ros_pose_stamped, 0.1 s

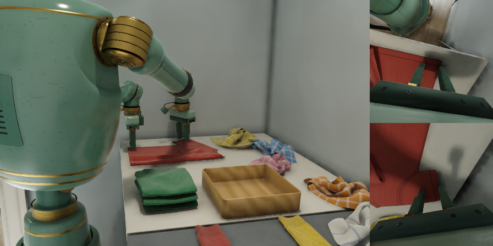R 608 -86 823, 6 -2 -100, 28 96 0, 34. L 412 33 826, 0 0 -100, 74 67 0, 34. Base. Camera -596 -769 1222, 85 48 -24, 49 -87 1
right_pose: {position: {x: 0.6084, y: -0.0862, z: 0.8233}, orientation: {x: 0.142, y: 0.989, z: -0.005, w: 0.029}}
right_gripper: {position: 0.0343}
left_pose: {position: {x: 0.4124, y: 0.0333, z: 0.8257}, orientation: {x: -0.407, y: -0.914, z: 0.001, w: 0.001}}
left_gripper: {position: 0.0344}
base: {forward: 0.0000, left: 0.0000, turn_left: 0.000}

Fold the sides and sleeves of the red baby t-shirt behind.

right_pose: {position: {x: 0.6083, y: -0.0878, z: 0.8138}, orientation: {x: 0.142, y: 0.989, z: -0.005, w: 0.029}}
left_pose: {position: {x: 0.4137, y: 0.0343, z: 0.8155}, orientation: {x: -0.406, y: -0.914, z: 0.001, w: 0.001}}
base: {forward: 0.0001, left: 0.0000, turn_left: 0.000}
